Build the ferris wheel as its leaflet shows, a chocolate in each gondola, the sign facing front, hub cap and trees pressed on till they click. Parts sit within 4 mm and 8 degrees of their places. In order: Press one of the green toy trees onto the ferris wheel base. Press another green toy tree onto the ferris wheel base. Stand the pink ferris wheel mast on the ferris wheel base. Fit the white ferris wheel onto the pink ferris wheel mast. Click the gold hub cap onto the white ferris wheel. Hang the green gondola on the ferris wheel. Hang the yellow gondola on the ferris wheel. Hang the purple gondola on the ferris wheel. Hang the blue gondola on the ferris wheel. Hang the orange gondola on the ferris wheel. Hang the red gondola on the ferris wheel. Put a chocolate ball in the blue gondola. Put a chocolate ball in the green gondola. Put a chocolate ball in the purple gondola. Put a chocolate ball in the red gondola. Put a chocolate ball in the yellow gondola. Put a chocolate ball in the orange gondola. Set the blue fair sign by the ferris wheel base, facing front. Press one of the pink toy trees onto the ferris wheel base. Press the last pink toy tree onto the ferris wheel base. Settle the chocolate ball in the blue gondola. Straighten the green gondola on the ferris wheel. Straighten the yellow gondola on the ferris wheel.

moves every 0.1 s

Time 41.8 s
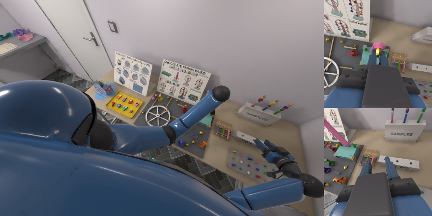C557 R636657295509553584599500489042e560656223 L578645362526581552590500455013e503637296

hold
L500498499
hold
hold
hold
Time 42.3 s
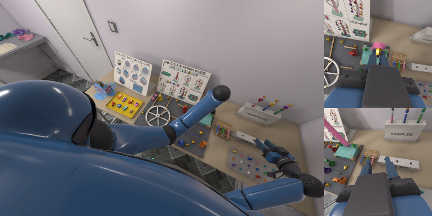C557 R636657295509553584599500489042e560656224 L578645362526582552590500455013e503637296

L500501500
L500502500
L500502499
L499503499
L499503500
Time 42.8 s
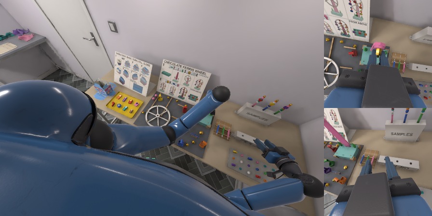C557 R636657295509553584599500489042e560656224 L579646362526581552589500455013e503637296

L499505500
hold
hold
hold
L499501501
L499497501
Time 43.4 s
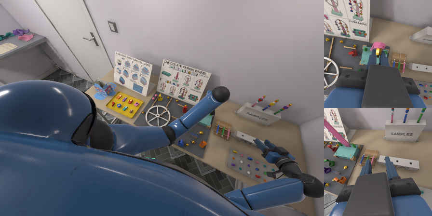C557 R636657295509553584599500489042e560656224 L578646362526581552589500455013e503637296

hold
hold
hold
hold
hold
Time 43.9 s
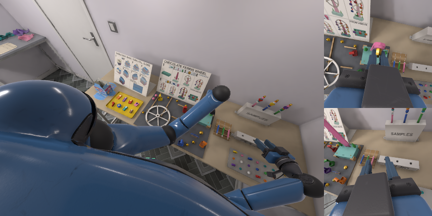C557 R636657295509553584599500489042e561656224 L578645362526582552590500455013e503637296

L501499500
L501500500
L501502500
L500503500
L499504500
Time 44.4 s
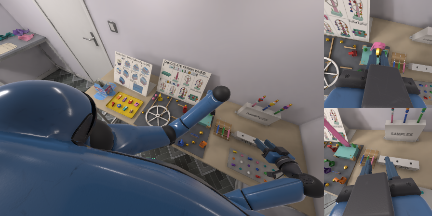C557 R636657295509553584599500489042e560656224 L579646362526581552590500455013e503637296

L499505500
hold
hold
hold
L500501501
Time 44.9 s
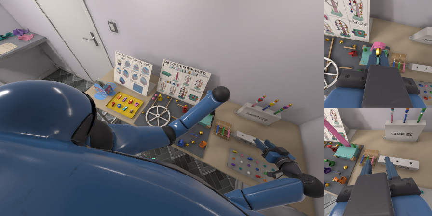C557 R636657295509553584599500489042e561656224 L579646362526581553589500455013e503637296

L500497500
hold
hold
hold
hold
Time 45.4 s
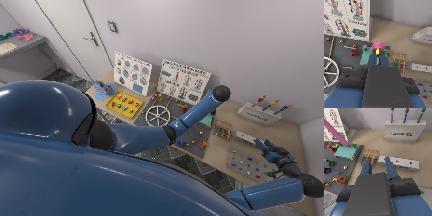C557 R636657295509553584599500489042e560656223 L579645362526582552590500455013e503637296

hold
hold
L499500500
L499501500
L499503500
L500504499
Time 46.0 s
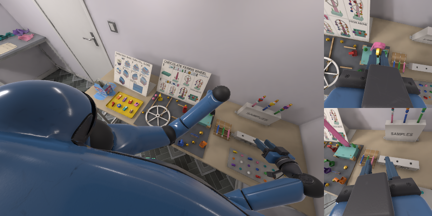C557 R636657295509553584599500489042e560656223 L578646362526581552590500455013e503637296

L501504499
hold
L500504500
hold
hold
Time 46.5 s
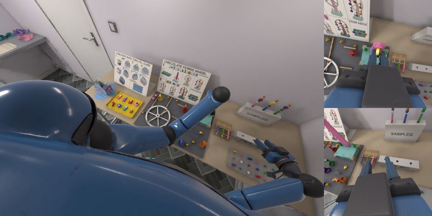C557 R636657295509553584599500489042e561656224 L579646362526581553590500456013e503637296

L500499500
L500496501
L501495501
L500497500
hold
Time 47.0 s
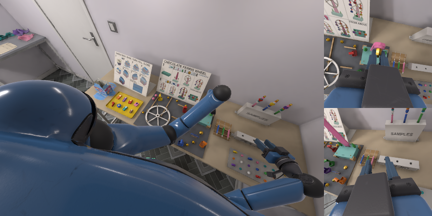C558 R636657295509553584599500489042e560656223 L579645361525582552590500455013e503636296

hold
hold
hold
L500501500
L500502499
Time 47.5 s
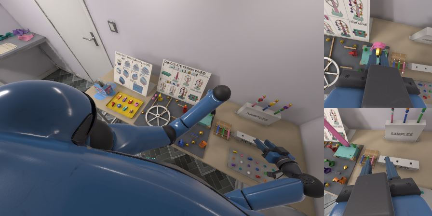C557 R636657295509553584599500489042e560656223 L579645362526582552590500455013e503636296

L499502499
L499502499
hold
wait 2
L499500499
hold
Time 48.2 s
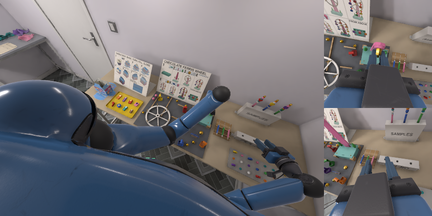C557 R636657295509553584599500489042e560656223 L578646361526582552590500455013e503637295

L500500499
L500501499
L500502500
L500502500
hold
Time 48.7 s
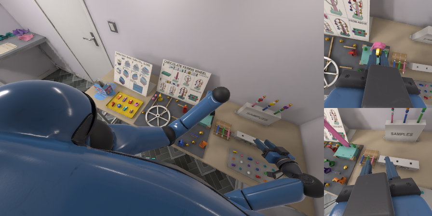C557 R636657295509553584599500489042e560656223 L578647361526581552590500455013e503637295

hold
hold
L499505500
L499510500499499500500
L500512501
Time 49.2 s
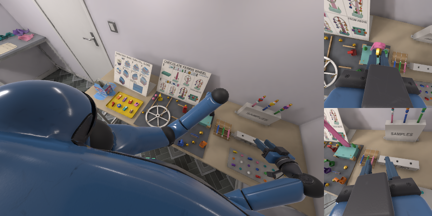C557 R636657295509553584599500489042e560656223 L578650361525582552590500456013e502638295

L500510501
L500508501
L500506500
hold
L500500500
hold
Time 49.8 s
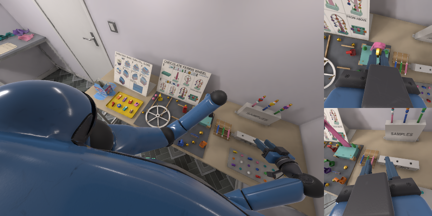C557 R636657295509553584599500489042e560656223 L578653362525582551590500456013e501639295

hold
R500500500500500500460 L500500500500500500535
R500500500500500500460
R500500500500500500460
hold
R500499500500500500469
hold
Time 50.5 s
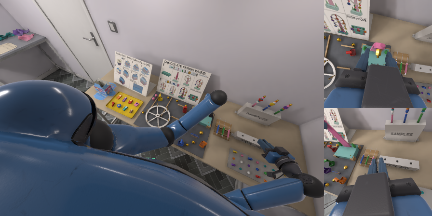C557 R636657295509553584599500489002e560656223 L579653361525582551590500456048e501639295

hold
hold
R494499509498500503500 L496494495500501500500
R485498524493499509500 L490483487500501501500
R479495535489498513500 L478485485499504503500
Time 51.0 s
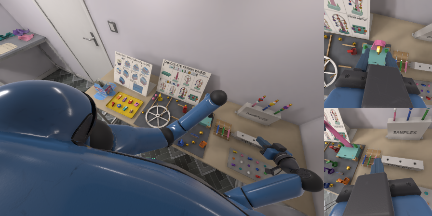C557 R633656300505557582599506490000e563656225 L576650359525582551589500455048e500639294

R476494538488498515500 L463500488498509507500
R475493539489498515500 L453514491498513510500
R475492539489498514500 L451520492497515511500
R475492538488498514500 L451521494497515511500
R474494538488498514500 L451520496497514511500
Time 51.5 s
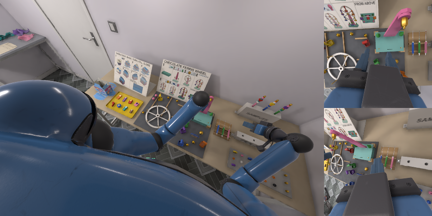C557 R619653322484573566594531489000e576651240 L553656353522588542575512435048e485648290

R475495538489499514500 L451519496497514512500
R477494537489499514500 L451520496497515512500
R478493537489498514500 L452521496497515511500
R477491538489498515500 L452522496498514511500
R476490539489498515500 L455521497498514511500
